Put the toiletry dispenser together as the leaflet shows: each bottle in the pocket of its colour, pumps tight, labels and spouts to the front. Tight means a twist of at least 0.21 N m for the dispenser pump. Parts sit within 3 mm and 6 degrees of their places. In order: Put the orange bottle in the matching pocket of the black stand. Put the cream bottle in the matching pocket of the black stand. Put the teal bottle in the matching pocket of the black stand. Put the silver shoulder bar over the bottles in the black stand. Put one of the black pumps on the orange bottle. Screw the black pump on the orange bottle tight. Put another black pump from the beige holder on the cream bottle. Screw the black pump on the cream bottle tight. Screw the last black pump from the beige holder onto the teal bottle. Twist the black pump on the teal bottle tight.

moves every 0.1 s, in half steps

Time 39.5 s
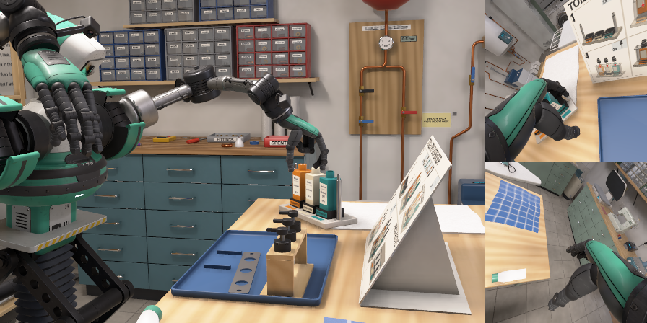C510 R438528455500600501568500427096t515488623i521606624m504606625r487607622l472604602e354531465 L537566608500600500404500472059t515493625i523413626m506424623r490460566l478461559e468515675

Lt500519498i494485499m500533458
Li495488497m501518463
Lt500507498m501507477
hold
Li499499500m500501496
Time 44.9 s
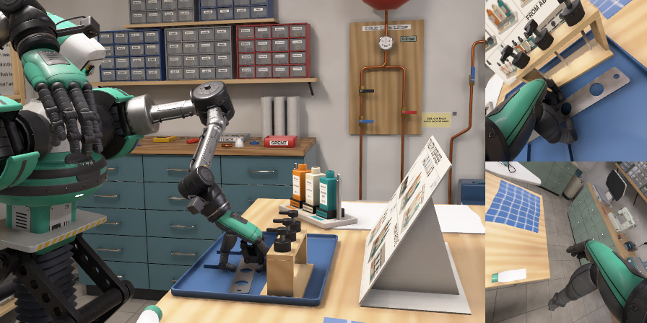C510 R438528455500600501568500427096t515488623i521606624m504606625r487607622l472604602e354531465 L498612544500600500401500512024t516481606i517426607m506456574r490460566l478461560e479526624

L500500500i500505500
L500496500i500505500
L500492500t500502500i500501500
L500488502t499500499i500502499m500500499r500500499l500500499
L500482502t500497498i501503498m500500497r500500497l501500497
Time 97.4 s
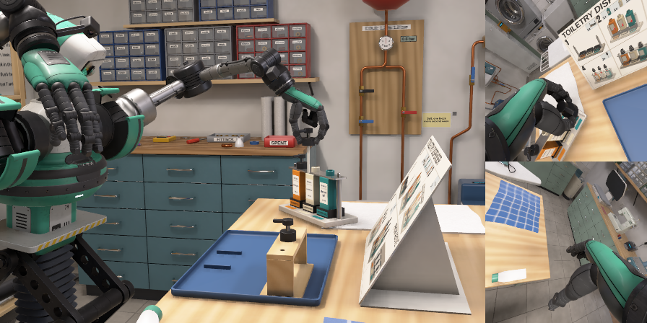C510 R438528455500600501568500427096t515488623i521606624m504606625r487607622l472604602e353531466 L539549615500600500400500506025t516473624i524432625m507434624r490457556l478458551e461512684

L523500609502476502500e479528537
L523498609500478500500e479524533
L525498605500478500500e483530530
L523498603502478500500
L521502597502478500500
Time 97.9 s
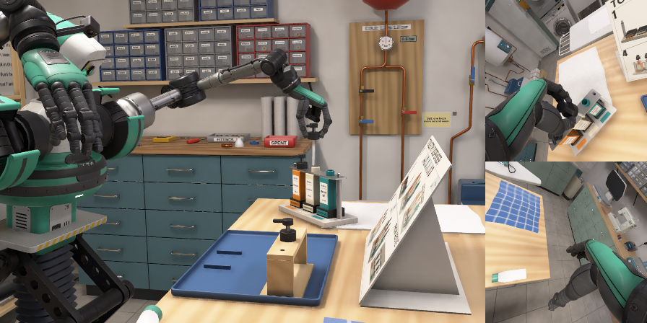C510 R438528455500600501568500427096t515488623i521606624m504606625r487607622l472604602e353531466 L546549646499600500402499482025t516473624i524432625m507434624r490457556l478458551e456520693

L516504574500484500500
L511508548500490500500
L505506522502494500500
hold
hold
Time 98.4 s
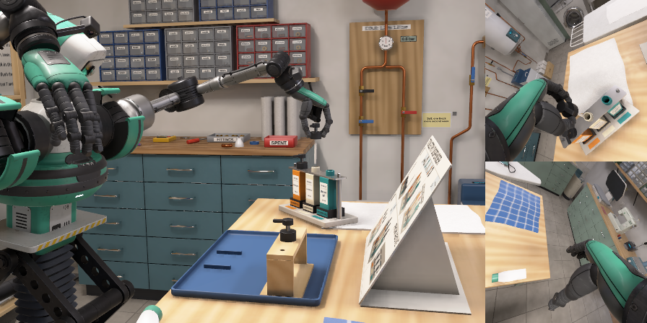C510 R438528455500600501568500427096t515488623i521606624m504606625r487607622l472604602e353531466 L549551658499600500404499473025t516473624i524432625m507434624r490457556l478458551e454523695

hold
hold
L498510498
L498522496
L500528498
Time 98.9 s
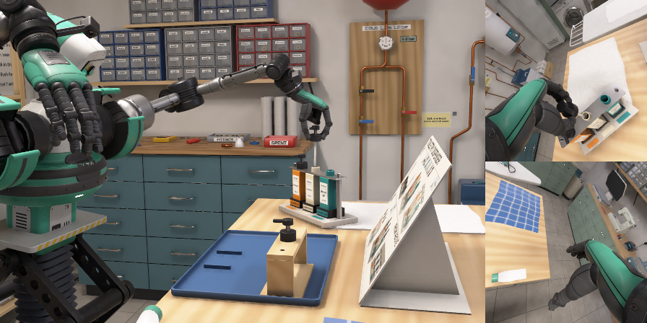C510 R438528455500600501568500427096t515488623i521606624m504606625r487607622l472604602e353531466 L549552658499600500404499473025t516473624i524432625m507434624r490457556l478458551e454523695

L500530498
L500544498
L500556500
L500554502
L500546500
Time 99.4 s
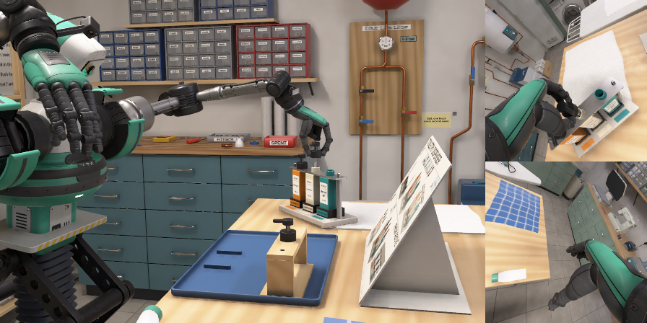C510 R438528455500600501568500427096t515488623i521606624m504606625r487607622l472604602e353531466 L549565657499600500404499473025t516473624i524432625m507434624r490457556l478458551e453527697

L502532502
L502522502
L500516500
L500514500
L500514500
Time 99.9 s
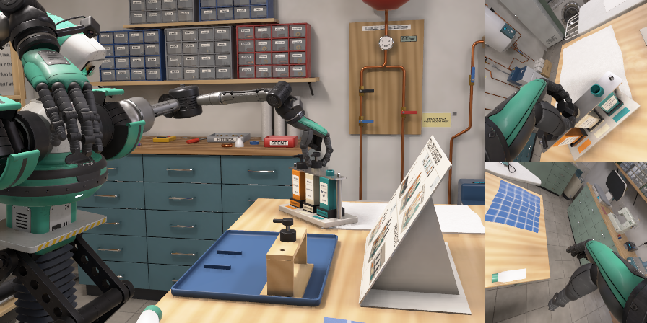C510 R438528455500600501568500427096t515488623i521606624m504606625r487607622l472604602e353531466 L549572657499600500404499473025t516473624i524432625m507434624r490457556l478458551e453529697

L500514500500502498500
L500508500500510500500
L500508502500514500500t502484496m499505499
L500508502500502500500
L500508502500494502500
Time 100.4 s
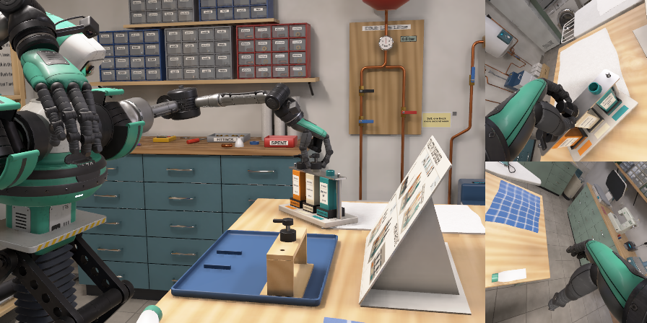C510 R438528455500600501568500427096t515488623i521606624m504606625r487607622l472604602e353531466 L549573657501600500402501478025t516474624i524433625m506434624r490457556l478458551e452530698

L500508502500528502500
L500508502500574502500
L500508504500596502500
L500506504500592500500
L500506502500560498500
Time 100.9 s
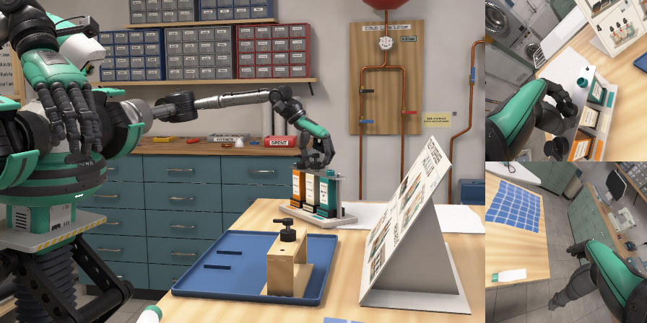C510 R438528455500600501568500427096t515488623i521606624m504606625r487607622l472604602e353531466 L549573657500600500407500536025t517473624i524432625m505434625r490457556l478458551e450533700

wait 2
L500506502
L500506502500500502500t499489497i499507498m500504498
Lt500496499i500502499m500501499
L500504500t500501500i500499500m500499500
Lt500501500i500499500m500499500
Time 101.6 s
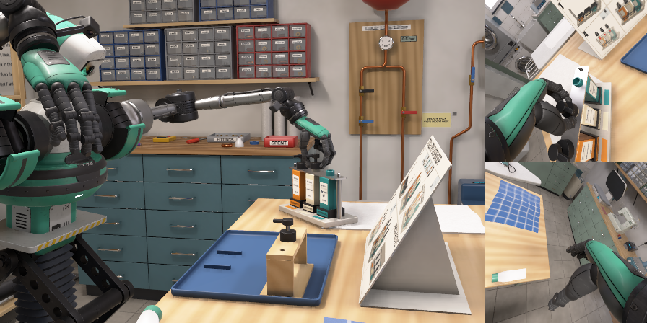C510 R438528455500600501568500427096t515488623i521606624m504606625r487607622l472604602e353531466 L549573657500600500411500545027t517474624i524431625m505434624r490457556l478458551e450533700

L500500500t500502500i500498500m500498500
L500490500t500502500i500498500m500497500
L502478498t500506500i500494500m500493500r500501501l500501501
L508470492t499511500i500489500m500488501r500503503
L514468492t499514500i500487500m501486501r500502506l501502505
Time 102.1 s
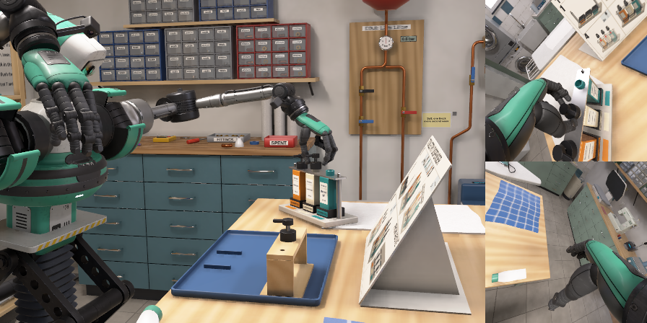C510 R438528455500600501568500427096t515488623i521606624m504606625r487607622l472604602e354531466 L550569657500600500411500545040t516480624i524424625m505426625r490459557l478459551e451532699

L522476505i500491500l500501504
L530488515l501502504
L542496513r500500502l500501505e527478473
L550496501r500500502
L547496481t499500500r500500502
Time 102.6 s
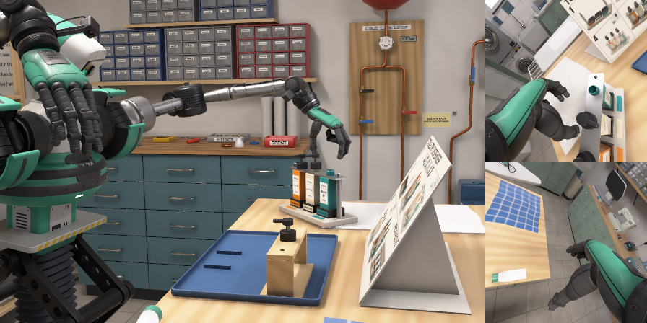C510 R438528455500600501568500427096t515488623i521606624m504606625r487607622l472604602e354531466 L559566659500600500411500545060t516491624i524416625m506416625r490460563l478461559e458527692

L533500461r500500502
L507500450r500500502
L481500453
L459498469
L446498486
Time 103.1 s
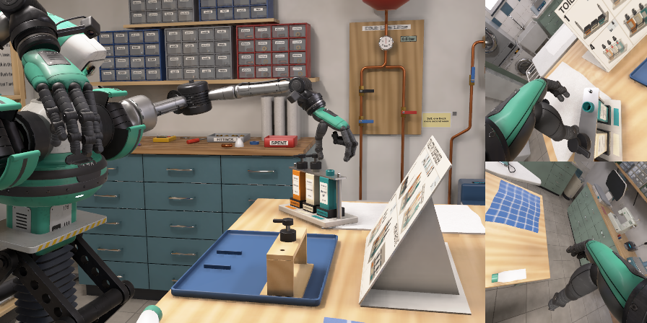C510 R438528455500600501568500427096t515488623i521606624m504606625r487607622l472604602e354531466 L559566648500600501411500545060t515491624i524416625m506416625r490460566l478461560e460526690

L450500513
L461500535
L483500548
L506502552
L531502541t499502500
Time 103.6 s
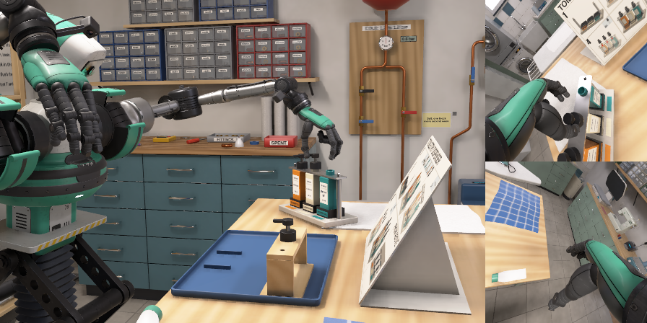C510 R438528455500600501568500427096t515488623i521606624m504606625r487607622l472604602e354531466 L551566655500600500411500545058t516489624i524416625m506416625r490460566l478461560e453530697

L547500521t498502500e529478471
L550502493e539474461
L543502471t497499500
L523502455
L502500448t499496500
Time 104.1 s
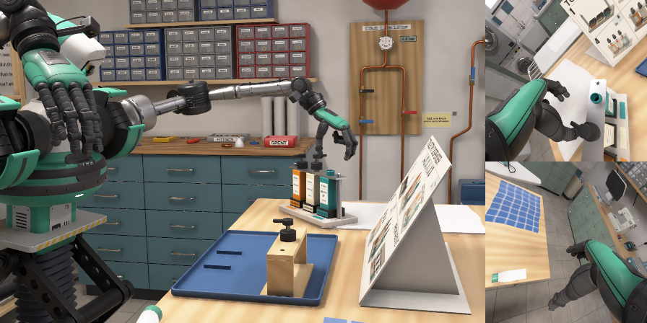C510 R438528455500600501568500427096t515488623i521606624m504606625r487607622l472604602e353531466 L562566654500600500411499545064t513495624i524416625m506416625r490460566l478461560e461525689

L475500455t501495500
L455500471t504495500
L446500498t506499500
L449500523t507502501
L469500543t505504501
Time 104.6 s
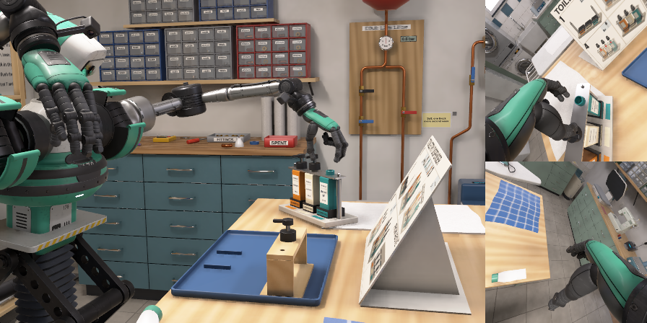C510 R438528455500600501568501427096t515488623i521606624m504606625r487607622l472604602e353531466 L554567648500600501411500545055t514486624i524416625m506416625r490460566l478461560e455528695

L492500554t502505501
L521502549t499505500
L541504533t498505500
L552502506t496504499e537476463
L553502484e541472455
